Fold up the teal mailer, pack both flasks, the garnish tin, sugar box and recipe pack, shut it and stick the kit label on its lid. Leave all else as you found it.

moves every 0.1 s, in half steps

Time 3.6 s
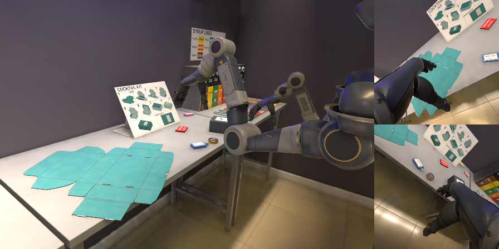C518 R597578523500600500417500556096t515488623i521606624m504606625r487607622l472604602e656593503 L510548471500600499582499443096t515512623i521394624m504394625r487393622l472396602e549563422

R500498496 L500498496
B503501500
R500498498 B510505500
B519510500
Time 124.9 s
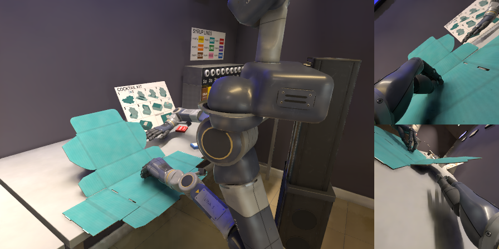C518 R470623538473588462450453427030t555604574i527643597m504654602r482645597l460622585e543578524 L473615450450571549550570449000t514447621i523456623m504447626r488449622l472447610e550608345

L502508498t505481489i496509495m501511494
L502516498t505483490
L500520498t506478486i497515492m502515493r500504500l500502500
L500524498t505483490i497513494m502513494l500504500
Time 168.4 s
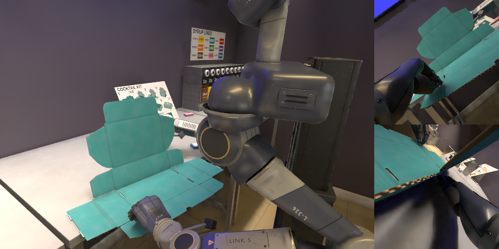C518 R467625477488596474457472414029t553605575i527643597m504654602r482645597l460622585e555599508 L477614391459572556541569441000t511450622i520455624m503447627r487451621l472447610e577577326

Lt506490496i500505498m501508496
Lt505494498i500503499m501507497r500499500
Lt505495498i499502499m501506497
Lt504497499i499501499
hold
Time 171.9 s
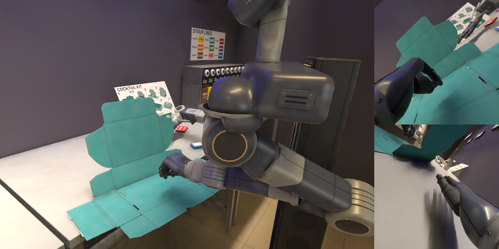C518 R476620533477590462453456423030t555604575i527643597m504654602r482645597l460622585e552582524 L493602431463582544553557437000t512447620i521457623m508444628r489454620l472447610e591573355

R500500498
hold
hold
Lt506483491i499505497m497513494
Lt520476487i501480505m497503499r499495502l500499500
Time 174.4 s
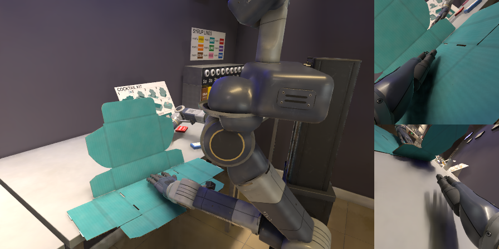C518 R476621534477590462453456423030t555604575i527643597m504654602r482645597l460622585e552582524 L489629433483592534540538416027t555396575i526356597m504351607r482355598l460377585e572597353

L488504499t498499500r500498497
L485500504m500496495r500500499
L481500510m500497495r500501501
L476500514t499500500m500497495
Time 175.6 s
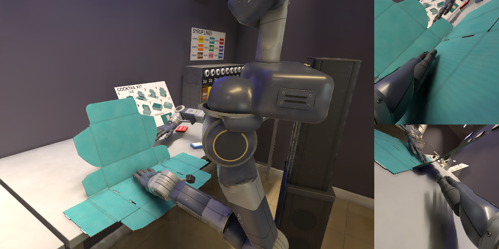C518 R476621533477590463453456423030t555604575i527643597m504654602r482645597l460622585e552582524 L474629442484593533539537416029t556396574i526356597m504348604r482355598l460377585e553609360

L483498508t501501500m500497494
L489498505m500497493
Lt500500499m500500499
Lt500499500m500500499
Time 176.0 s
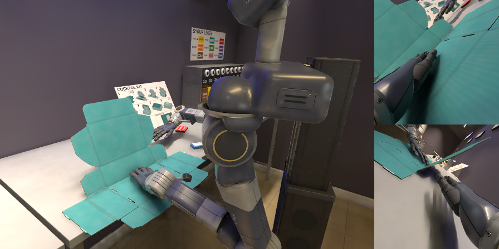C518 R476621533477590463453456423030t555604575i527643597m504654602r482645597l460622585e552582524 L471629443484593533539537416030t556396574i526356597m504346601r483355598l460377585e549611360

Lm500501501
Lm500500501
hold
hold
hold
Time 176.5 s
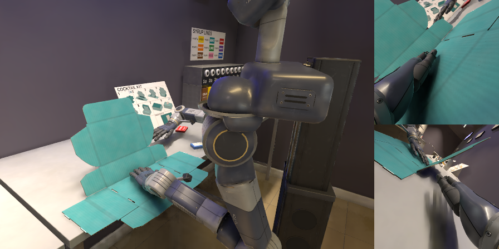C518 R476621533477590463453456423030t555604575i527643597m504654602r482645597l460622585e552582524 L471629443484593533540537416030t556396574i526356597m504346602r483355598l460377585e549611360

hold
R488498485 L505498490
R471498469500502500500 L512496485500500498500
R455498453500504502500 L518494480498502498500
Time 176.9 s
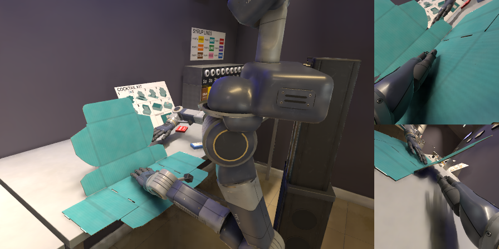C518 R472621529476590463452456424030t555604575i527643597m504654602r482645597l460622585e551583523 L473629441484593533540536416030t556396574i526356597m504346602r483355598l460377585e551610360

R444498442500504502500 L523494476
R441500433500504500500 L525496473498500498500
R443500432500504502500e484514484 L527498473
R449500428500504502500 L527498475498500498500
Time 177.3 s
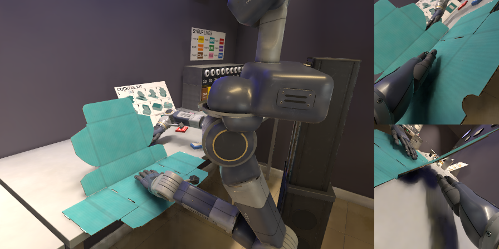C518 R459621515475589463451455426030t555604575i527643597m504654602r482645597l460622585e548587519 L479628436486594532540535415030t556396574i526356597m504346602r482355598l460377585e558607359

R458500425500504502500 L527498475496500500500
R464502420500504502500 L527500473496500500500
R471500418500504502500 L525502473e530482487
R477500431500504500500 L520502480498498498500
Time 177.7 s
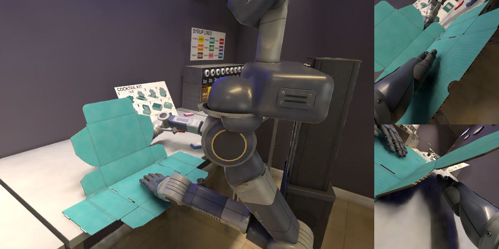C518 R451621498473589464448455427030t555604575i527643597m504654602r482645597l460622585e547593513 L484628431486595529540533414030t556396574i526356597m504346602r482355598l460377585e566602357

R483502452e499508490 L516500486
R491502475
L502500496
R502498498
L502500498
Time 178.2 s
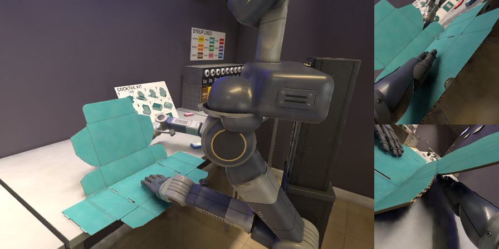C518 R449622494473589464448455427030t555604575i527643597m504654602r482645597l460622585e546594512 L485629429486595529541532415030t556396574i526356597m504346602r482355598l460377585e568600357

hold
L502504498
L502508498
L500510498m500499499
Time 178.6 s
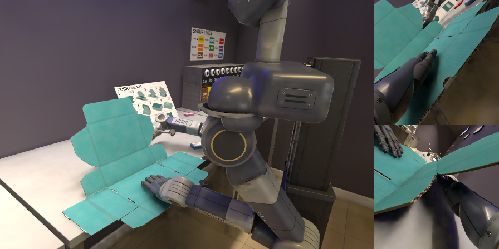C518 R449622494473589464448455427030t555604575i527643597m504654602r482645597l460622585e546594512 L485630429486595529541532415030t556396574i526356597m504345601r482355597l460377585e568600356

L500512498
L502512498m500500499
Lm500501501
L500508498i500502502r500502502
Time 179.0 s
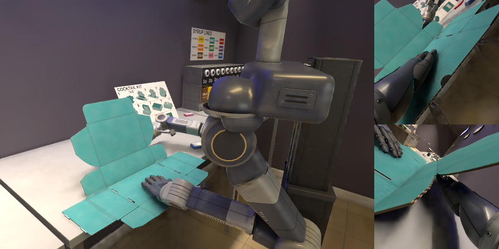C518 R449622494473589464448455427030t555604575i527643597m504654602r482645597l460622585e546594512 L485631430486594530541533415032t556396574i526355595m504344598r482353595l460377585e569600356

L500510498m501504504
Li501503503r500503503
L502510498m500505505r500503504
Lm500503504
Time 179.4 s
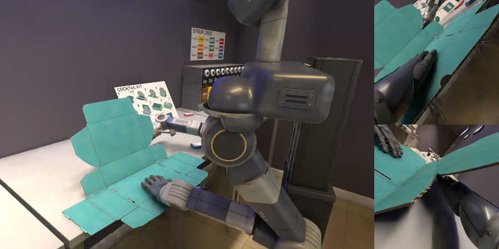C518 R449622494473589464448455427030t555604575i527643597m504654602r482645597l460622585e546594512 L485631430485594531541534415031t556396574i527355595m504345599r482354596l460377585e569600356

L502512496i500503504m500504504r500503504
Lm500504505r500504504
hold
L502512496i500504505m500505506r499504505
Lr499504505
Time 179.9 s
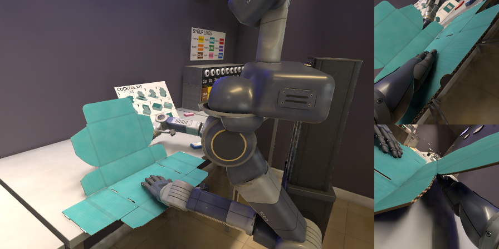C518 R449622494473589464448455427030t555604575i527643597m504654602r482645597l460622585e546594512 L485631430485594531541535416031t556396574i527355595m504344599r483354596l460377585e569600356

Li500505505m500505507r499505506
Lm500506507
Li500505505m500507508
L502514496i500505506
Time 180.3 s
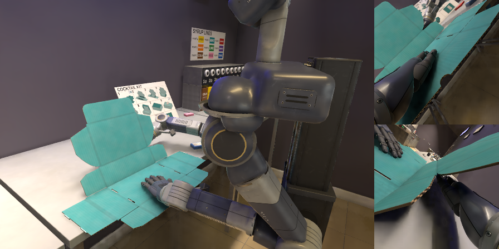C518 R450622494473589464448455427030t555604575i527643597m504654602r482645597l460622585e546594512 L485631430484594532540535416030t556396574i527356596m504345600r482355597l460377585e569600356

hold
R505498494 Lm500507508
R507498491500502500500
R512498485
R514498479 Lm500507507
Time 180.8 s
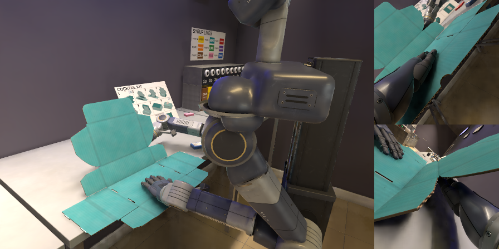C518 R451622492473589464447455428030t555604575i527643597m504654602r482645597l460622585e548595511 L485631430484593532540536416030t556396574i527356597m504345601r482355597l460377585e569600356

R515496477
R515496477t500501500
R515496477 Lm500508508
R515496477t501500499
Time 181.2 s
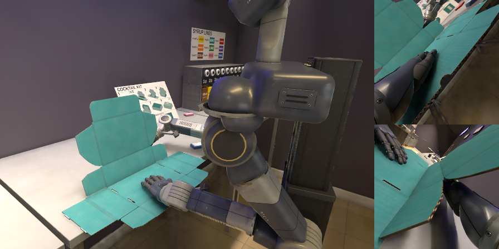C518 R454621488473589464447455428029t554604575i527643597m504654602r482645597l460622585e552598509 L485631430484593532540536416030t556396574i527356597m504346601r482355597l460377585e569600356

R515494477
R516494480 Lm500508509
R518496480t503499500
R518496480t502500500
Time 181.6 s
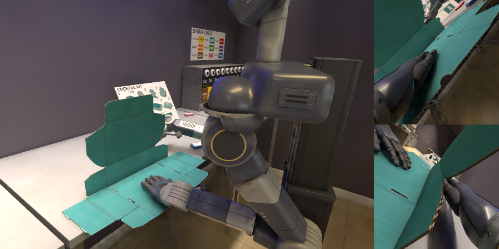C518 R457620484473589464447455428029t554605574i527643597m504654602r482645597l460622585e555600506 L485631430484593532540536416030t556396574i527357597m504346601r482355597l460377585e569600356

R520498482e519508492 Lm500509509r500504504
R520500484t503499500 L502514496i500505505
R522500484502500498500t503499500
R522502482t505498500 Lr499504503
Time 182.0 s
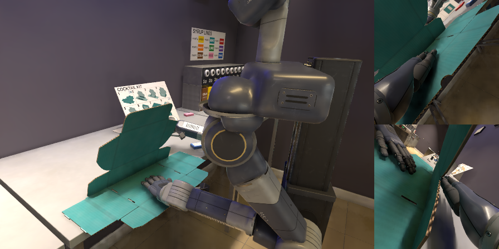C518 R462620481473590464447456428029t554605575i527643597m504654602r482645597l460622585e559603504 L485630430484593532540536416029t556396574i527357598m504347602r482356598l460377585e569600356

R522506484504500498500t504499500 L505514494
R522508484 Li500504504
R520508484504498498500t505498500 Lr500505504
R520510484504498496500 Lr500504504
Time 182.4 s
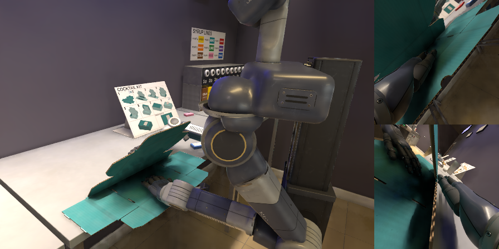C518 R466622478475591466446458427029t553605574i527643597m504654602r482645597l460622585e562605500 L485630430484593532540536416029t556396574i527358598m504347602r482357598l460377585e569600356

R520514486506498497500t506498500 Lr500503503
R519514488506500497500t506498500 Lm501508508r500502503
R515512490t507497500
R511512491506498499500
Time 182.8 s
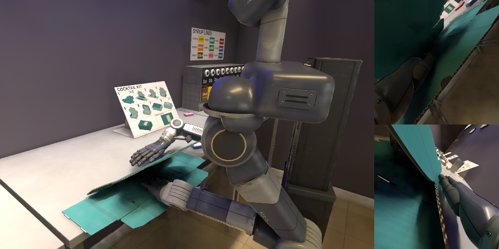C518 R469624476477592468444461427027t550607573i527643597m504654602r482645597l460622585e565606497 L485630430484593532540536416029t556396574i527358598m504347602r482356598l460377585e569600356

R507508491t510495502 Lr500504505
R505506492t513494503
Rt514493503 Lr500503504
Rt515492503 Li500503504r500502502
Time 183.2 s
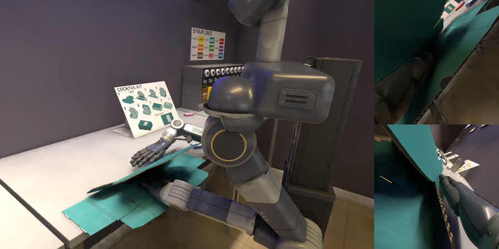C518 R470624476478592468444461427026t549607572i527643597m504654602r482645597l460622585e565607496 L485630430484593532540536416029t556396574i527358598m505347602r482356599l460377585e569600356

Rt513493503
R500504496t514492504 L502514496i500502503m500507508r500502502
R500502498504496502500t514492504 Lr500501502
R496500498t514492504
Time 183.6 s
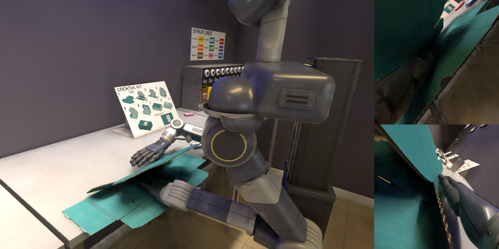C518 R470624476478592468444461427027t551606573i527643597m504654602r482645597l460622585e565606497 L485630430484593532540536416029t556396574i527357598m505346602r483355598l460377585e569600356

R494498499504496502500t515491504 Li499502502
R494498501502496502500t516490504 Lm499507507r499501502
R496500502 Lr499501501
R500500500504496502500 Lr499502502
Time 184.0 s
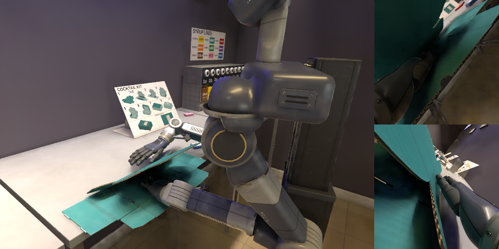C518 R468623476478592467444461427031t556603576i527643597m504654602r482645597l460622585e563605499 L485630430484593532540536416030t556396574i527357597m505346602r483355598l460377585e569600356

R502502500t512493501 L502512496m499508508
Rt512494500 Lr499501501
Lr499501500
Rt512494500
Rt512494500 L502514496i499502502r500501499
Rt512494499 Lr500500499
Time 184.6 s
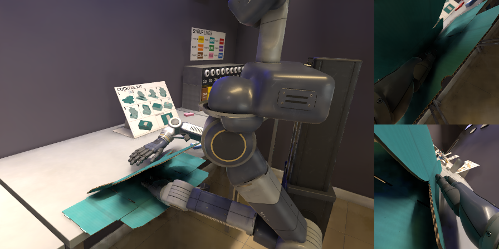C518 R468623477478592467445461427031t558602575i527643597m504654602r482645597l460622585e563605499 L485630430484593532540536416029t556396574i527357598m505347602r482356599l460377585e569600356

Lm499507507r500500499
Lr499500498
Rt510496500 Lr499499497
Lr499498496
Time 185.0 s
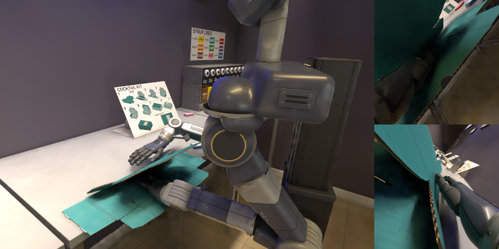C518 R468623477478592467445461426031t559602574i527643597m504654602r482645597l460622585e563605499 L485630430484593532540536416029t556396574i527357597m504347602r482356598l460377585e569600356

Rt509496501 Li499501501r499498495
Rt510495500 Lr499497494
Rt507496501 Lr500497494
Rt506496501 Lr501500501
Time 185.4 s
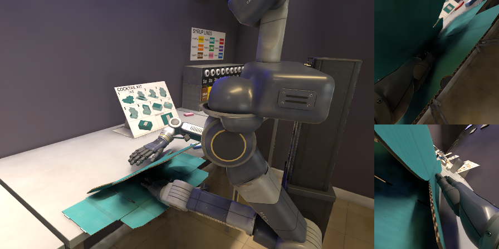C518 R468623477478592467445461426030t559603574i527643597m504654602r482645597l460622585e563605499 L485631430485594532540535416030t556396574i526356596m504346601r481353593l460377585e569600356

Rt505496501 Lm499508509r501501503
Rt506496501 L502514496i500502503r501503504
Rt507496501 Lr500502503
Rt506497502 Li500503503m499509510
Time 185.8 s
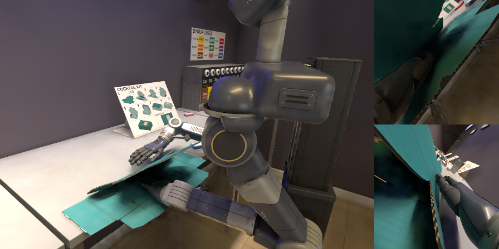C518 R468623477478592467445461426031t558602574i527643597m504654602r482645597l460622585e563605499 L485631430485594532540535416031t556396574i527355596m504345600r482354596l460377585e569600356

Rt505497502 Li500502502r500502502
Li500502502r500501502
Li500503503m500508509r500502502
Rt504498502 Li500503504
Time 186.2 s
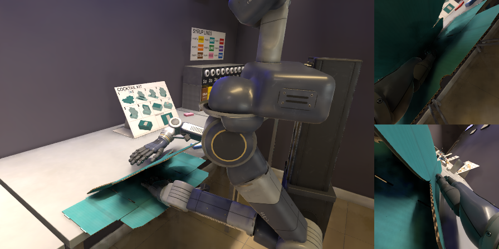C518 R468623477478592467445461426031t557603574i527643597m504654602r482645597l460622585e563605499 L485631430484593532540536416031t556396574i527356596m504345601r482354596l460377585e569600356

Lr500501501
Li500504504r500502502
Rt501498501 Li500503503
Lr500502503
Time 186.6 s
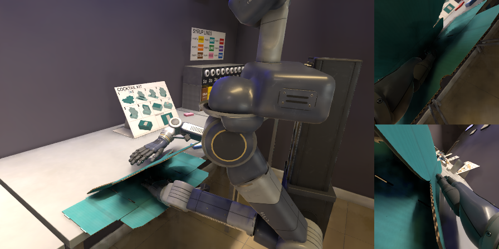C518 R468623477478592467446461426030t557604574i527643597m504654602r482645597l460622585e563605499 L485631430484593532540536416030t556396574i527356596m504345601r482355597l460377585e569600356

Li500503504m499509509r500502503
R500502498502500502500t501499502 Li500504504
Rt500499502 Lm500508508r500501501
Rt499500502 Lm500510509
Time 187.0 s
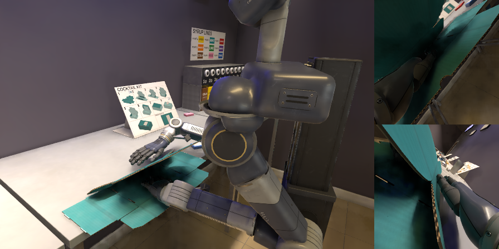C518 R469623477478592467446460426030t555604574i527643597m504654602r482645597l460622585e563606499 L485631430484593532540536416030t556396574i527357597m504346601r482355597l460377585e569600356

Rt499500502
Rt498500502 Li500504504m500510510r500502502
Li500504505m500511510
Rt500499501 Lr500503502
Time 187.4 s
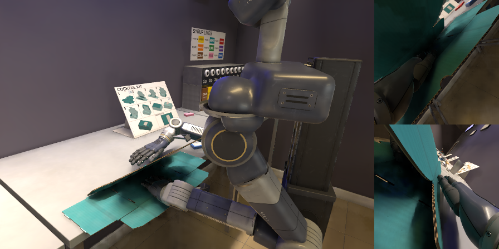C518 R469623477477592467446460426028t551605575i527643597m504654602r482645597l460622585e563606499 L485631430484593532540536416030t556396574i527357597m504346601r482355597l460377585e569600356

Lm499510510
Li500504504m499509509r500502502
Rt500499501 Lr500503503
Lm500509510
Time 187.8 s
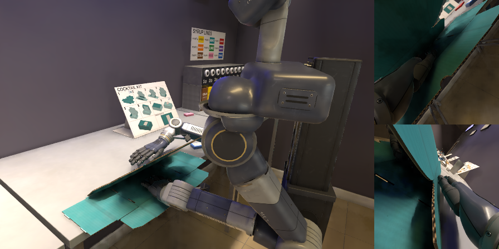C518 R468623477477592467446460426029t550605575i527643597m504654602r482645597l460622585e563606499 L485631430484593532540536416029t556396574i527357597m504347601r482355597l460377585e569600356

Rt500500501 Li500503504r500503504
Rt501500500 Lm500510511
Rt500501500
Rt502499499 Li500503503r500502503
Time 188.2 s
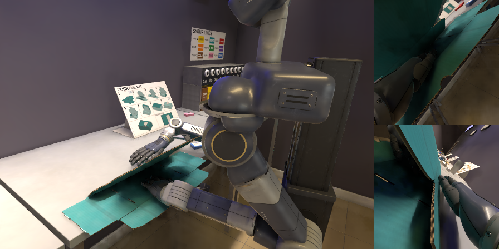C518 R468623477477592467446460426028t549606575i527643597m504654602r482645597l460622585e563606499 L485630430484593532540536416030t556396574i527357597m504346602r482355598l460377585e569600356

Rt504499499 Li500504503r500502502
Li500502502
Rt503499500 Li500503503
L502514496m499511510
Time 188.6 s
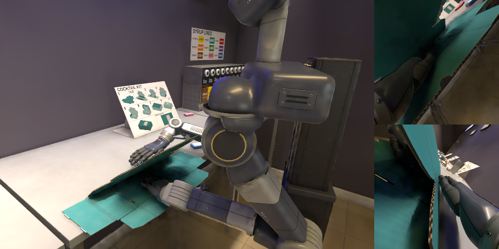C518 R468623477477592467446460426028t549606574i527643597m504654602r482645597l460622585e563606499 L485630430484593532540536416029t556396574i527357597m504346602r482355597l460377585e569600356

hold
Rt502500500
Rt501500500
Lm500511511
hold
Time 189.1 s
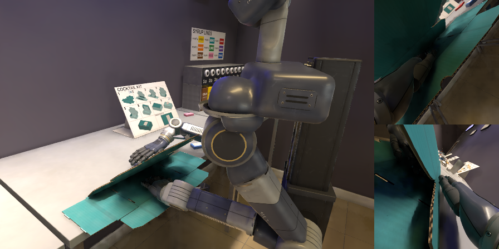C518 R468623477477592467446460426027t548606574i527643597m504654602r482645597l460622585e563605499 L485630430484593532540536416029t556396574i527357597m504347602r482356598l460377585e569600356

Rt502499501
Lm500510511
hold
hold
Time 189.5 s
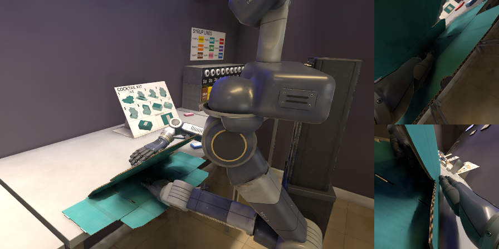C518 R468623477477592467446460426027t548606574i527643597m504654602r482645597l460622585e563605499 L485630430484593532540536416029t556396574i527357597m505347602r482356598l460377585e569600356

Rt503499500 Lm499509509
Li500502503
Rt504499500
hold
Li500502502m499510509r499501502
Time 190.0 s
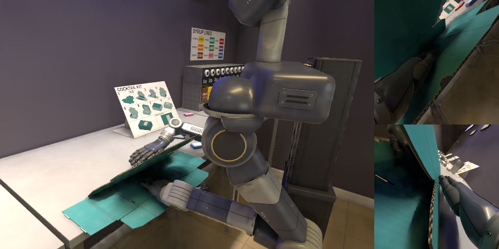C518 R468623477477592467446460426027t549606574i527643597m504654602r482645597l460622585e563605499 L485630430484593532540536416030t556396574i527357597m504346602r482355598l460377585e569600356

Rt504498501 Li500501501
Rt505498501
Li500502502r500500501
Lm500511511r500501501
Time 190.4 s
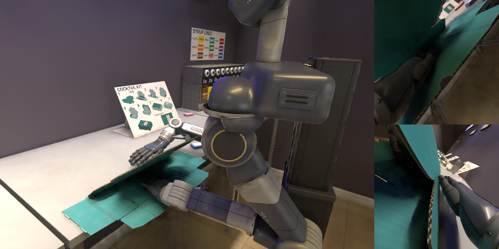C518 R468623477477592467446460426028t550606575i527643597m504654602r482645597l460622585e563605499 L485631430484593532540536416030t556396574i527356597m504346601r482355597l460377585e569600356

Rt506497500
Rt507497500 Lr500502503
Rt506498500 Lr500501501
Rt506498500 Li499502502
